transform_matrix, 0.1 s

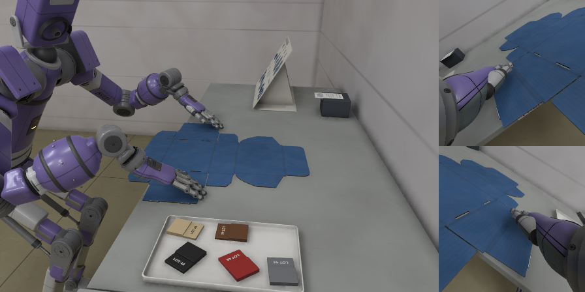R 555 -242 767, 0 15 -99, 98 18 3, 30, tips 56 104 75, 27 144 97, 5 153 102, -18 145 97. L 536 245 767, 0 -14 -99, -99 13 -2, 30, tips 56 -104 75, 27 -144 97, 4 -154 101, -18 -145 97. Base. Camera 816 -1052 1300, -13 90 -41, 99 14 1
right matrix: -0.184 0.983 0.000 0.555 0.972 0.182 0.147 -0.242 0.144 0.027 -0.989 0.767; gripper: 0.030; thumb: 0.056 0.104 0.075; index: 0.027 0.144 0.097; middle: 0.005 0.153 0.102; ring: -0.018 0.145 0.097
left matrix: -0.132 -0.991 0.003 0.536 -0.982 0.131 -0.139 0.245 0.137 -0.022 -0.990 0.767; gripper: 0.030; thumb: 0.056 -0.104 0.075; index: 0.027 -0.144 0.097; middle: 0.004 -0.154 0.101; ring: -0.018 -0.145 0.097
base: 0.000 0.000 0.000

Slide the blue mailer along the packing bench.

right matrix: -0.181 0.983 -0.025 0.553 0.972 0.183 0.145 -0.241 0.147 0.002 -0.989 0.763; gripper: 0.027; thumb: 0.055 0.103 0.075; index: 0.027 0.143 0.097; middle: 0.004 0.147 0.109; ring: -0.018 0.143 0.099
left matrix: -0.129 -0.991 -0.022 0.534 -0.982 0.131 -0.138 0.245 0.140 0.004 -0.990 0.763; gripper: 0.026; thumb: 0.056 -0.103 0.075; index: 0.027 -0.143 0.097; middle: 0.004 -0.147 0.109; ring: -0.018 -0.143 0.100
base: -0.009 0.000 0.000
